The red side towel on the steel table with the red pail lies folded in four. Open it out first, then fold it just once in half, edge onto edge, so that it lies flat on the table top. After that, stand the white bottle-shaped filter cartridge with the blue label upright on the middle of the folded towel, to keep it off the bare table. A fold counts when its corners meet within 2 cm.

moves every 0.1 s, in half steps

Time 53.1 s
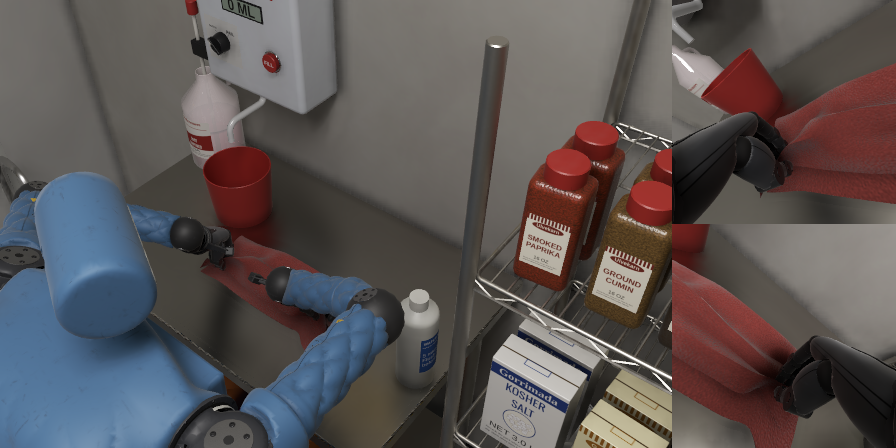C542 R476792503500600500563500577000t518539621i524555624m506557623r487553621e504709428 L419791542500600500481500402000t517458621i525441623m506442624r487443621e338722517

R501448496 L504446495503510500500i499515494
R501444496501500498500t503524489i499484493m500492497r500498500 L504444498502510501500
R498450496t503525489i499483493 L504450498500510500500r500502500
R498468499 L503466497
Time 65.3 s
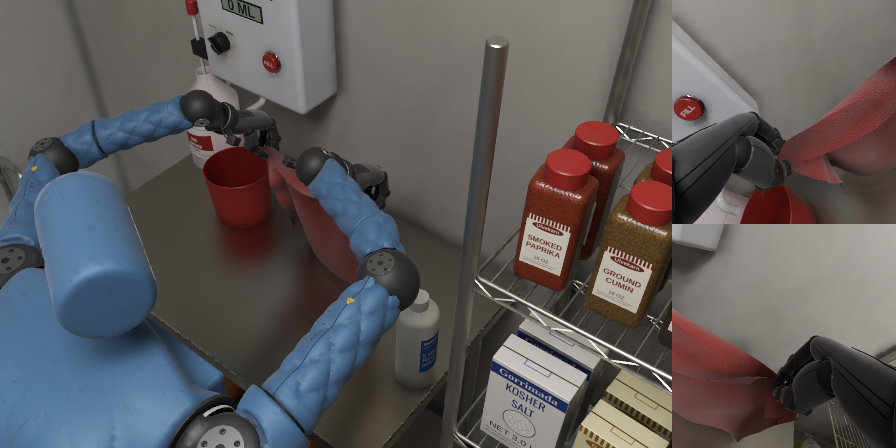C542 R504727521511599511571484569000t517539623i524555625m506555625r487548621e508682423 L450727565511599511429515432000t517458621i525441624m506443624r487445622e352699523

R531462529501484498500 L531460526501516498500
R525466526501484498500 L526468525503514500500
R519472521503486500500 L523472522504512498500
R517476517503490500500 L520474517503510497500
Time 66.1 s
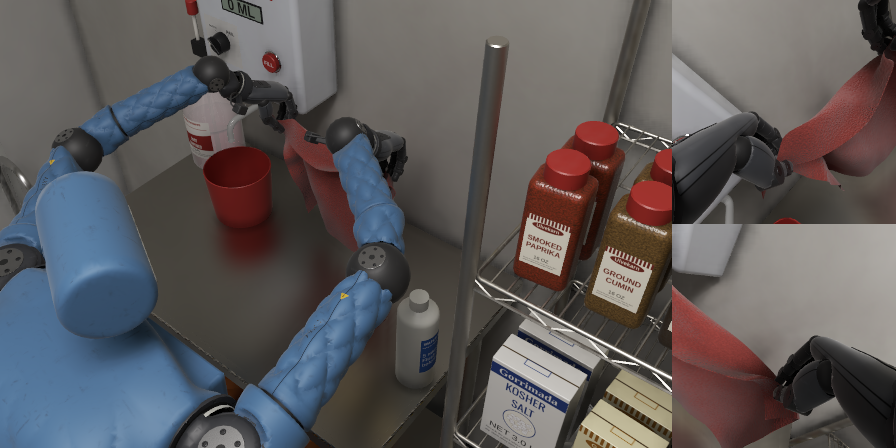C542 R512717530510599514559483579000t517539623i524555625m506555625r487548621e505681426 L459718574514599510419517444000t517458621i525441624m506443624r487445622e364695523

L501496496501500498500
R501496496
hold
hold
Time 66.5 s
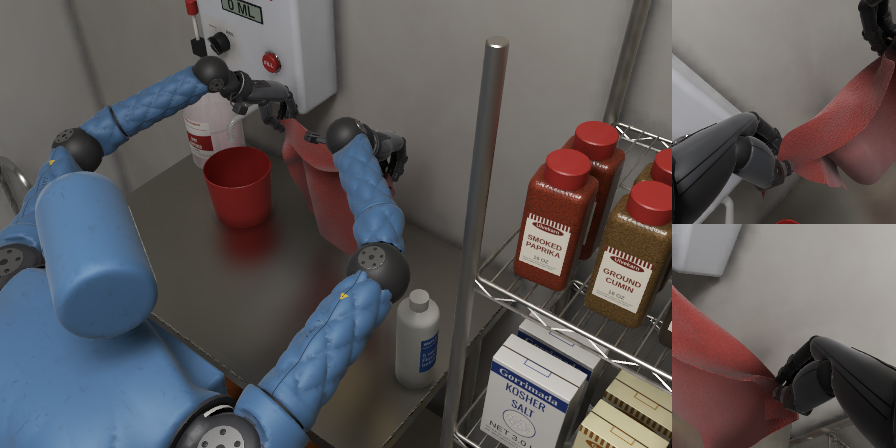C542 R512717530510598514559483579000t517539623i524555625m506555625r487548621e505681426 L459718574514598510419518444000t517458621i525441624m506443624r487445622e364695523

R500498494
hold
hold
hold
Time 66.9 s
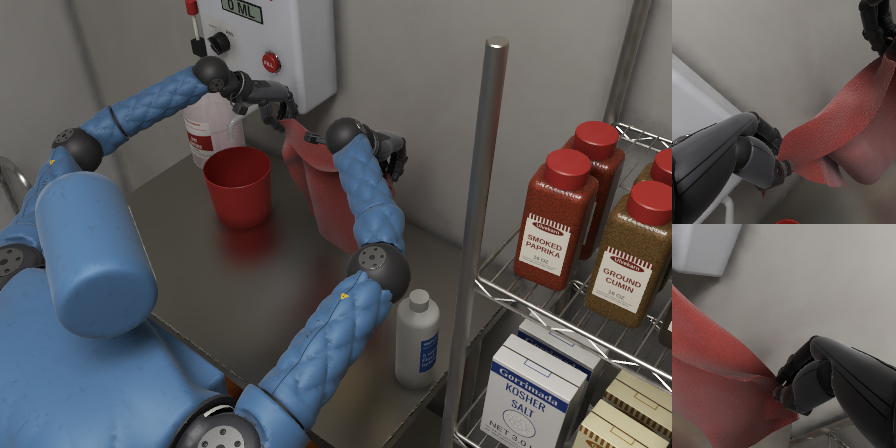C542 R512717530510598514559483579000t517539623i524555625m506555625r487548621e505681426 L459718574514598510419518444000t517458621i525441624m506443624r487445622e364695524

hold
hold
hold
hold
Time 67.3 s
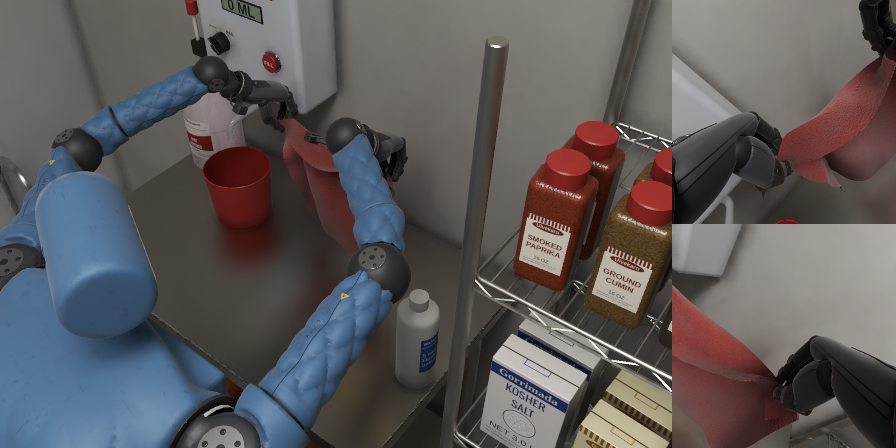C542 R512717530510598514559483579000t517539623i524555625m506555625r487548621e505681426 L459718574514598510419518444000t517458621i525441624m506443624r487445622e364695523

hold
hold
hold
hold
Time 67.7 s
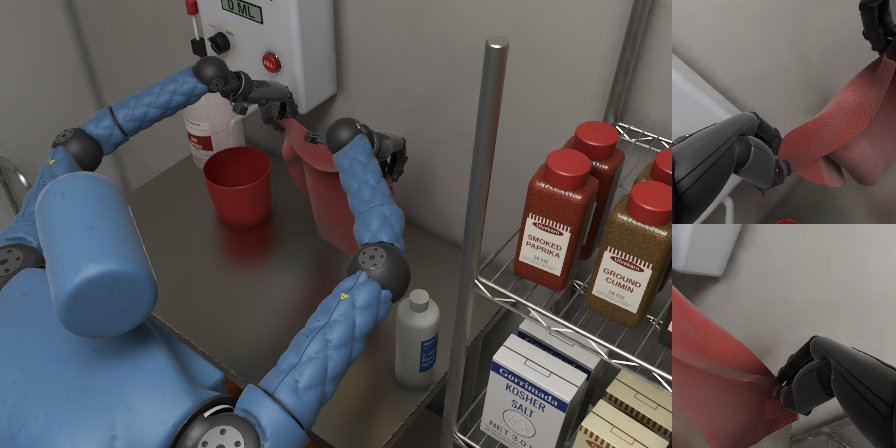C542 R512717530510598514559483579000t517539623i524555625m506555625r487548621e505681426 L459718574514598510419518444000t517458621i525441624m506443624r487445622e364695523

hold
hold
hold
hold
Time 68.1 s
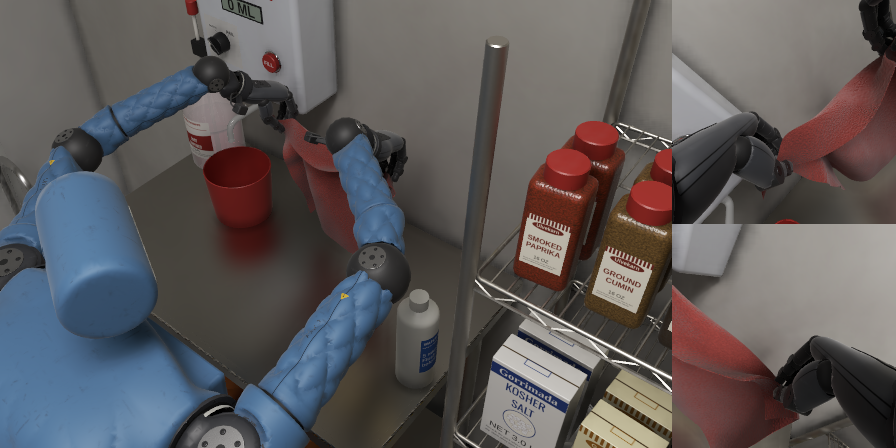C542 R512717530510598514559483579000t517539623i524555625m506555625r487548621e505681426 L459718574514598510419518444000t517458621i525441624m506443624r487445622e364695523

hold
hold
hold
hold
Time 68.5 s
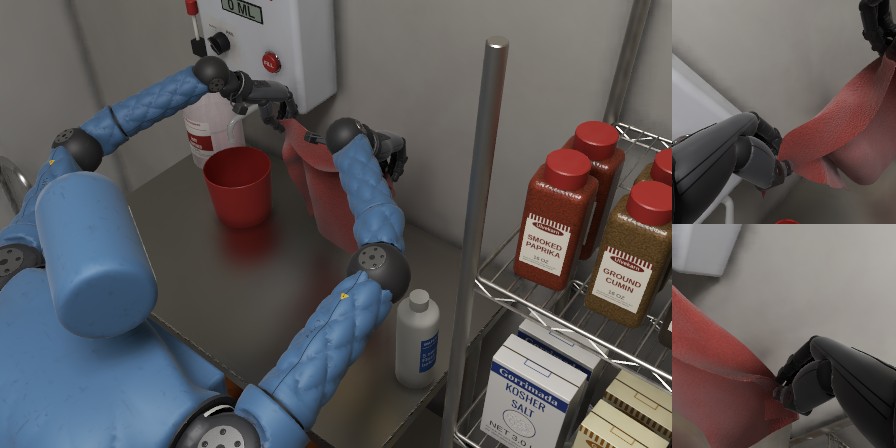C542 R512717530510598514559483579000t517539623i524555625m506555625r487548621e505681426 L459718574514598510419518444000t517458621i525441624m506443624r487445622e364695523

hold
hold
hold
hold
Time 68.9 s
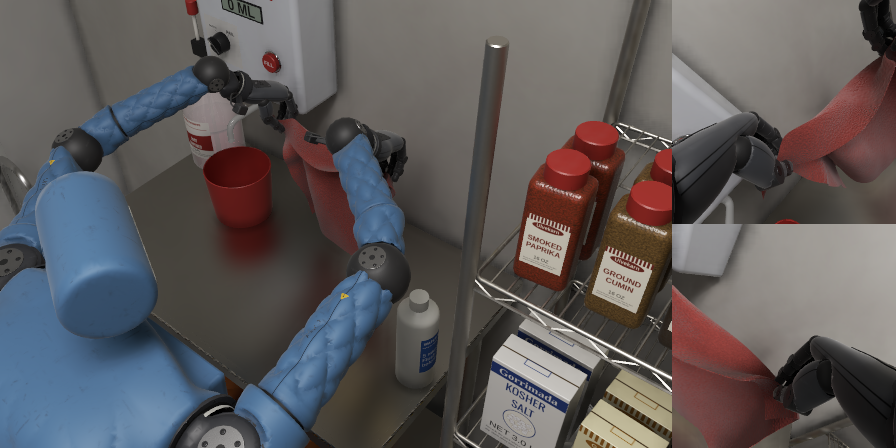C542 R512717530510598514559483579000t517539623i524555625m506555625r487548621e505681426 L459718574514598510419518444000t517458621i525441624m506443624r487445622e364695523

hold
hold
hold
hold
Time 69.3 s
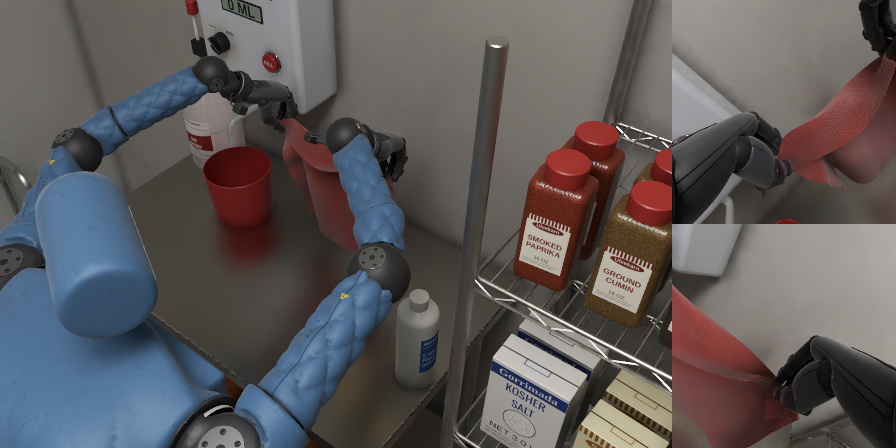C542 R512717530510598514559483579000t517539623i524555625m506555625r487548621e505681426 L459718574514598510419518444000t517458621i525441624m506443624r487445622e364695523

hold
hold
hold
hold
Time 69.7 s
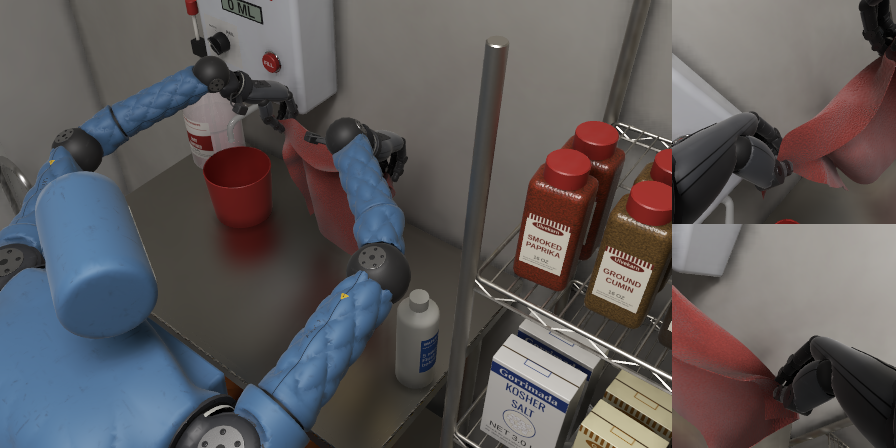C542 R512717530510598514559483579000t517539623i524555625m506555625r487548621e505681426 L459718574514598510419518444000t517458621i525441624m506443624r487445622e364695523

hold
hold
hold
hold
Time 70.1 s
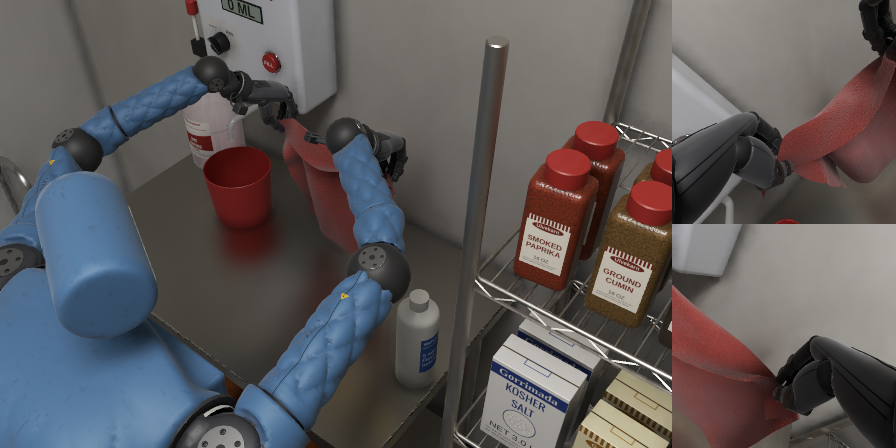C542 R512717530510598514559483579000t517539623i524555625m506555625r487548621e505681426 L459718574514598510419518444000t517458621i525441624m506443624r487445622e364695523

hold
hold
hold
hold
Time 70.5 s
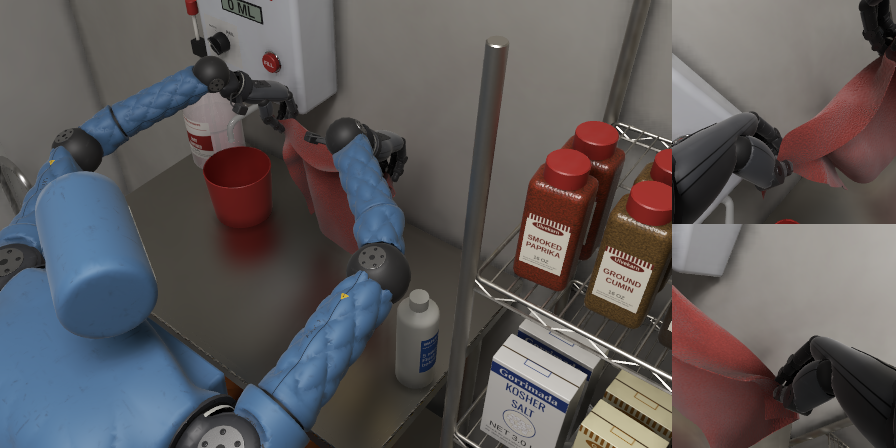C542 R512717530510598514559483579000t517539623i524555625m506555625r487548621e505681426 L459718574514598510419518444000t517458621i525441624m506443624r487445622e364695523

hold
hold
R493496489 L491498489499498502500
R484496481499502502500 L483498483
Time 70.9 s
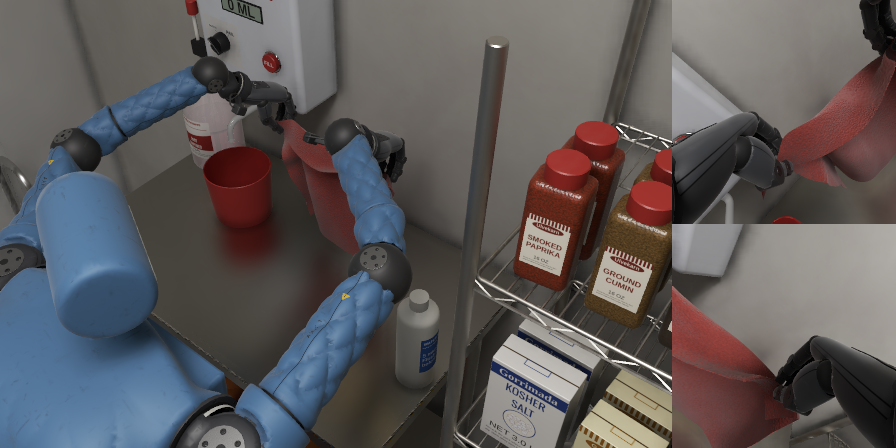C542 R511717529510599514559483579000t517539623i524555625m506555625r487548621e506681425 L458718573514599510419517443000t517458621i525441624m506443624r487445622e363695524

R477498475 L475496477499496502500
R470498470499504502500 L470496470499494502500
R467498465497506503500 L464496465497494503500
R461496459497506503500 L460498461496492505500
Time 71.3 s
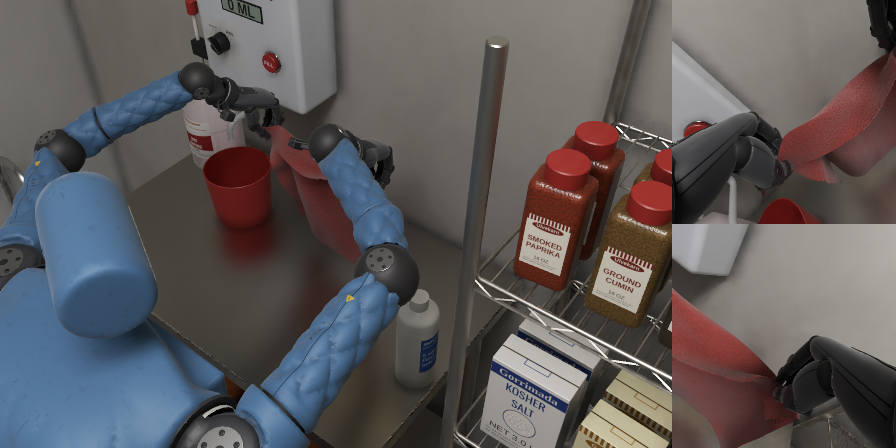C542 R504718523509599512562485577000t517539623i524555625m506555625r487548621e508679423 L450718566512599509422515440000t517458621i525441624m506443624r487445622e356695523

R453498453496506505500 L454498456496490505500
R447498448496508505500 L446498449495490503500
R441498443496508505500 L439496446495488503500e445492491
R439498439493508505500 L434498442495488506500
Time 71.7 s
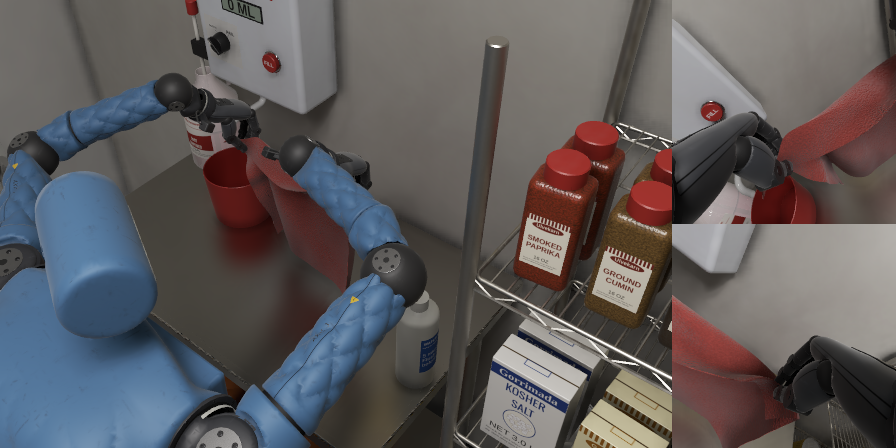C542 R493718513507599510566488574000t517539623i524555625m506555625r487548621e510676419 L440718557509599507426511433000t517458621i525441624m506443624r487445622e343695522

R436500436493510505500 L432498438495488506500
R433500436493510505500e496496502 L432500438493486505500
R433498436495510506500e493496505 L432498438493486505500
R433500436495510506500 L434498439495488506500
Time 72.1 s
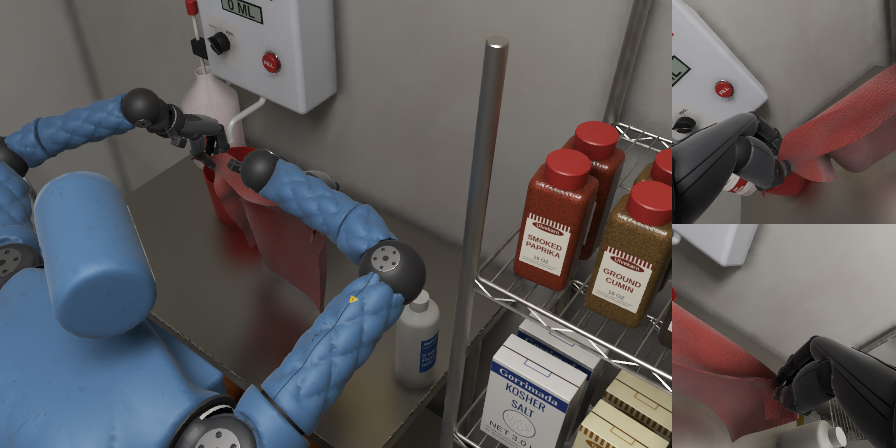C542 R477718498503600505573494569000t517539623i524555625m506555625r487548621e510673419 L422718542504600504434506425000t517458621i525441624m506443624r487445622e330694518

R435500437493508505500 L432498441495488506500
R438500440493508505500 L434498442493488505500
R443498444493508505500e481482507 L440498447493488505500
R447498451495508503500e476468503 L448498453495490506500
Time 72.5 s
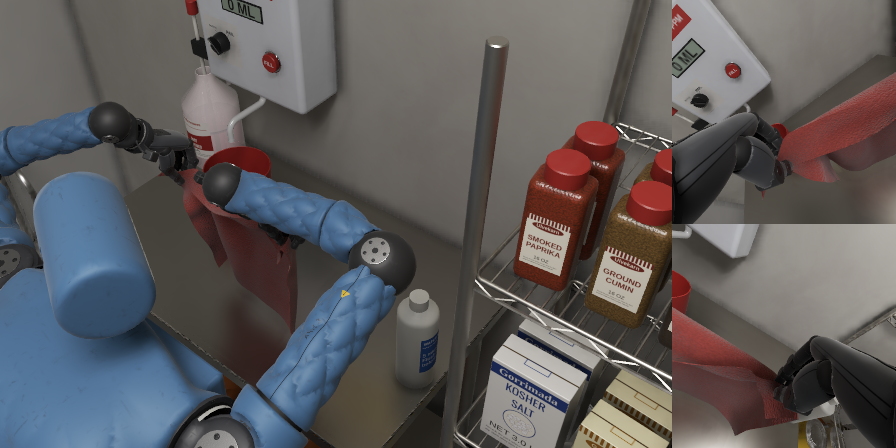C542 R465718487500600502576499565000t517539623i524555625m506556625r487548621e507670420 L410719532502600501440502420000t517458621i525441624m506443624r487445622e319695512

R456500456496506505500e477470502 L455498457496490505500
R463498461496506505500e480472499 L460498461496492505500
R469498466e477470499 L467498467496494505500
R473498472496504502500e482478500 L472496474496494502500
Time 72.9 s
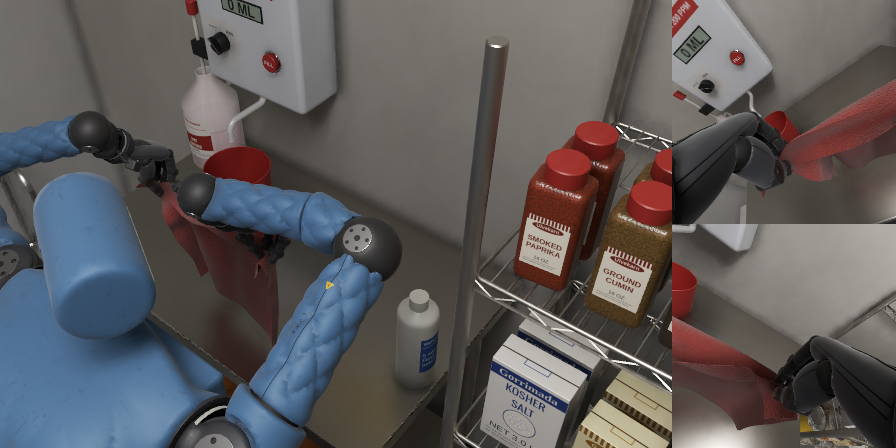C542 R455719478498600499579502561000t517539623i524555625m506556625r487548621e502663419 L400719523498600498446498416000t517458621i525441624m506443624r487445622e313695508

R481498479 L480496480
R487498484499502502500 L486498486499498502500
R493498489 L492498491
hold
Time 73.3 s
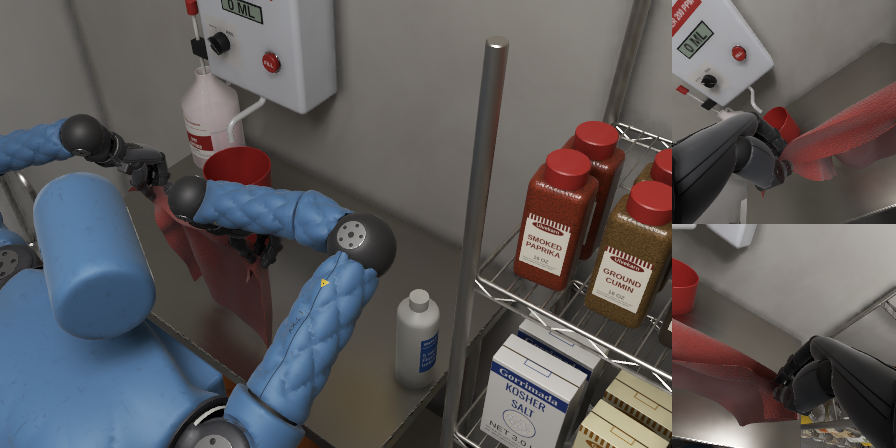C542 R452719476497600498580503560000t517539623i524555625m506556625r487548621e500661420 L397719521498600497448497415000t517458621i525441624m506443624r487445622e310695506

hold
hold
hold
R520518507 L520518507
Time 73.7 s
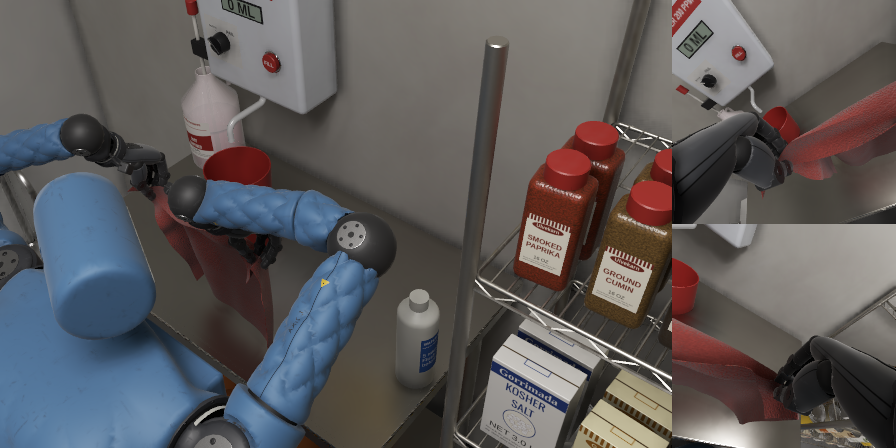C542 R453719476497600498580503560000t517539623i524555625m506556625r487548621e500661420 L397719521498600497448497415000t517458621i525441624m506443624r487445622e310695506

R540540518501502498500 L538538517501500498500
R548550524 L549548523
R548550524501502498500 L549550526503500500500
R546550526503502497500 L546550526504500498500e536506522
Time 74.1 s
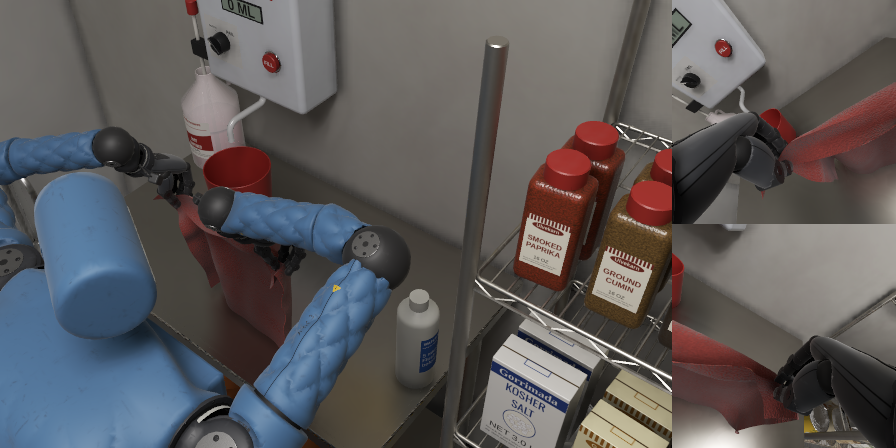C542 R463731482498600498581502559000t517539623i524555625m506556625r487548621e505668420 L408731527498600498447497415000t517458621i525441624m506443624r487445622e317697511

R545550527 L543550526e531510519
R545550527503500497500 L544548529504500495500
R545550530504500498500 L545550530
R545548530504500498500 L545548530504500498500
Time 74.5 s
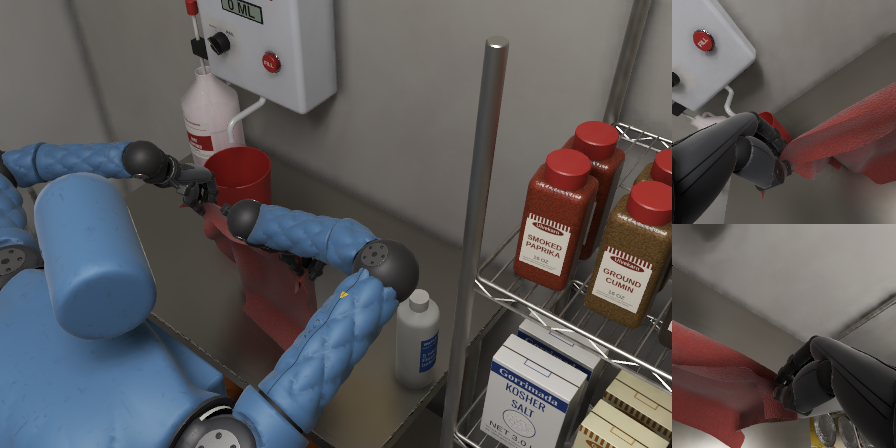C542 R472741488500600500581500559000t517539623i524555625m506556625r487548621e508675421 L416741534500600499447499415000t517458621i525441624m506443624r487445622e325700516

R545548530503500497500 L545550530504500498500
R545548530503502497500 L545550530505500497500
R542550530503500497500 L544548532
R538544527503500497500 L539542528
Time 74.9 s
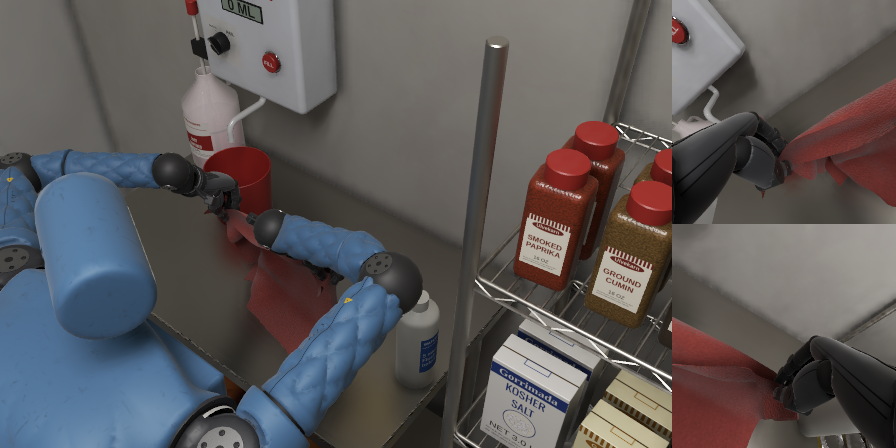C542 R483754497502600501581498558000t517539623i524555625m506556625r487548621e509683422 L428754542500600502447502415000t517458621i525441624m506443624r487445622e334705519

R532534521 L533536523503500497500
R519518511 L519520511
hold
hold
